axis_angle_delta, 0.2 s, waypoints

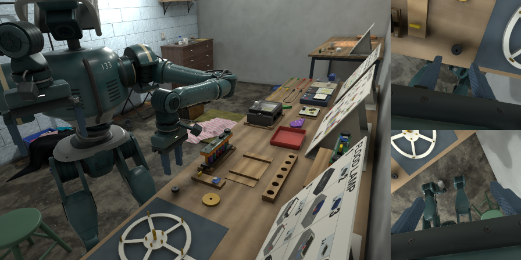R 380 -161 1083, 0 0 -100, 0 -100 0, 110. L 389 117 895, -1 1 -100, 34 -94 -1, 46. Base. Camera 969 -195 1328, -74 51 -44, 59 80 -6

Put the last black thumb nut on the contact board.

right position: 0.0 0.0 -0.1
left position: 0.0 -0.1 -3.8; rotation: -0.74 -0.51 -0.44 0.3
base: 0.0 0.0 0.0
